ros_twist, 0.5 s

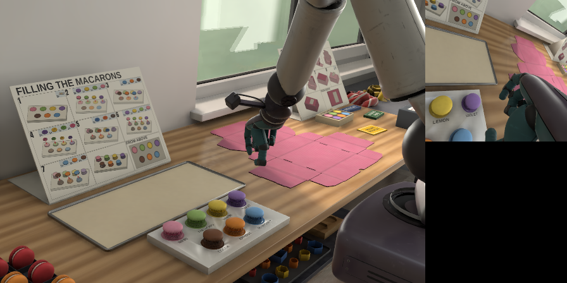R 484 -134 155, 0 0 -100, 78 -63 0, 32, tips 16 14 108, 16 79 109, 7 44 74, -10 40 66, -21 39 60. Camera -111 797 599, 57 -74 -34, -77 -63 7

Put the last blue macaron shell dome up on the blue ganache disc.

twist: {linear: {x: 0.000, y: 0.001, z: 0.001}, angular: {x: 0.00, y: 0.00, z: 0.00}}
gripper: {position: 0.032}
thumb: {thumb_x: 0.000, thumb_y: 0.000, thumb_z: 0.000}
index: {index_x: 0.000, index_y: 0.000, index_z: 0.000}
middle: {middle_x: 0.000, middle_y: 0.000, middle_z: 0.000}
ring: {ring_x: 0.000, ring_y: 0.000, ring_z: 0.000}
little: {little_x: 0.000, little_y: 0.000, little_z: 0.000}
